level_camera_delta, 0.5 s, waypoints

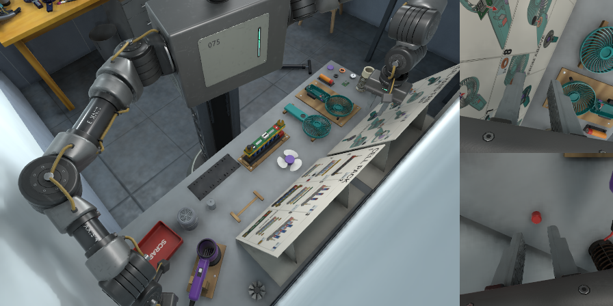R -235 862 31, 0 99 -17, 100 0 -3, 27. L 413 721 589, 0 100 0, -78 0 63, 28. Base. Camera 924, -5 85 52, 100 6 0

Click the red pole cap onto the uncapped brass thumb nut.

R502523499500500500500 L500501500500500500500 B500500500
